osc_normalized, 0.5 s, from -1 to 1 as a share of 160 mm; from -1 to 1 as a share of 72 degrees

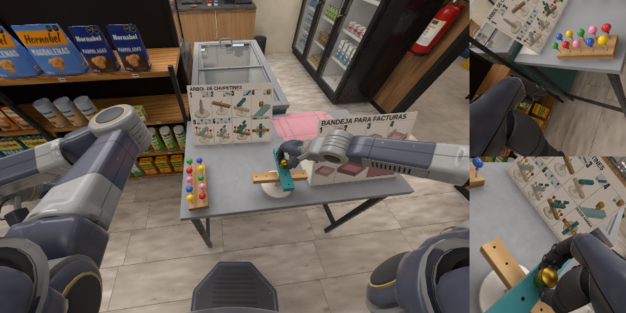R 486 -190 990, 0 0 -100, 89 45 0, 19, tips 10 30 123, 24 63 125, 5 65 125, -10 43 56, -22 42 51. L 335 438 1022, -1 0 -100, -84 55 1, 96, tips 15 12 123, 21 -106 124, 4 -106 125, -13 -107 122, -28 -104 102. Base. Head 0 52. Camera 110 0 1520, 61 0 -79, 0 -100 0

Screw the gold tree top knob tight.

[0.003, 0.000, 0.004, 0.002, 0.000, -0.034, 0.92, 0.007, -0.038, 0.023, 0.002, 0.013, 0.005, 0.002, 0.023, 0.015, 0.000, 0.000, 0.000, 0.000, 0.000, 0.000, 0.000, -0.002, 0.001, 0.000, 0.000, 0.000, -1.00, 0.000, 0.000, 0.000, 0.000, 0.000, 0.000, 0.000, 0.000, 0.000, 0.000, 0.000, 0.000, 0.000, 0.000, 0.000, 0.000, 0.000, 0.000, 0.000, 0.000]
